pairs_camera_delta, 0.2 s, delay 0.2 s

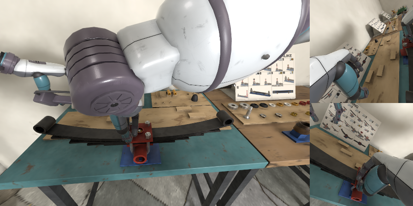R -78 94 368, 0 86 52, 6 -52 85, 4, tips 22 43 153, 34 68 154, 8 66 154. L -335 -30 478, 19 73 66, -69 57 -45, 57, tips 21 -19 153, 30 -97 155, 6 -96 155. Base. Head -4 31. Camera 390, 0 -86 -52

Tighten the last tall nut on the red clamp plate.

R: position x=-1 y=+0 z=+0 rotation rx=+0.1 ry=-0.2 rz=+0.0 grip=+24 thumb thumb_x=+0 thumb_y=-9 thumb_z=+0 index index_x=+0 index_y=+11 index_z=+0 middle middle_x=+1 middle_y=+21 middle_z=-1 | L: position x=+0 y=+0 z=+0 grip=-1 thumb thumb_x=+0 thumb_y=+0 thumb_z=+0 index index_x=+0 index_y=+0 index_z=+0 middle middle_x=+0 middle_y=+0 middle_z=+0 | base forward=+0 left=+0 turn_left=+0.0
